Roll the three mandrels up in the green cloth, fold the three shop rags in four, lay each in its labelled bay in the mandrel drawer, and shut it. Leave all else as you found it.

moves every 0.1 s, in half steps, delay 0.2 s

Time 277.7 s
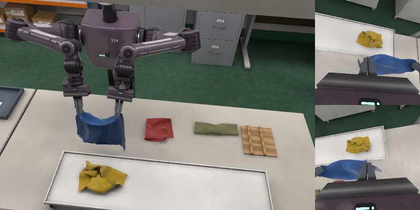C546 R417751478507586450401514509003e346684544 L460751473484586451401486509003e541685531

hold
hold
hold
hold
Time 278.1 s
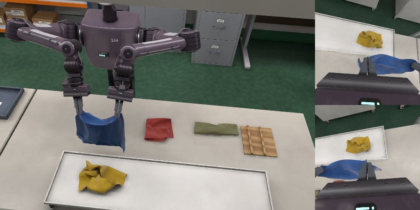C546 R417751478507586450401514509003e346684544 L460751473484586451401486509003e541685531

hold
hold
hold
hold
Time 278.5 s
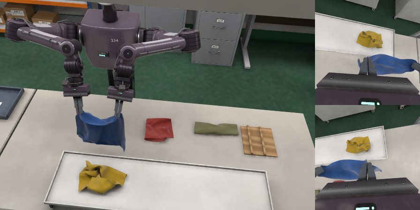C546 R417751478507586450401514509003e346684544 L460751473484586451401486509003e541685531

R498504502 L502504502
R496512500498500502500 L504512500500500498500
R494522501498500504500 L504522500500500496500
R494526499500500504500 L504528500500500496500
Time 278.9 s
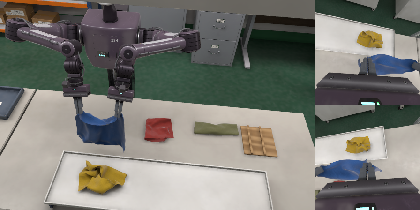C546 R417752477507586449401513509003e346685544 L461752473484586451401487508003e541685531

R494528499500500504500 L504530498500500496500
R494528501500500504500 L504528498500500496500
R494522503500500504500 L504522500500500496500
R496514502 L504514502
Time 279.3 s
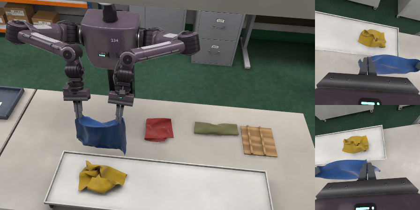C546 R416758477504586449401510509003e347687542 L462759472487586451401490508003e540687529

R498506502 L502506502
hold
hold
hold
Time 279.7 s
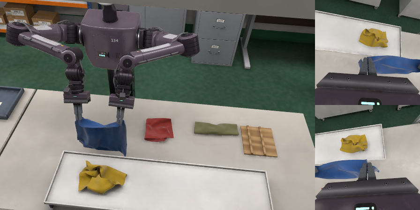C546 R415761476503586450401509509003e347688541 L462761472488586451401491508003e540688528

hold
hold
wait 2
R498514502500500502500 L500514504500500498500
R498530504502500502500 L500530504
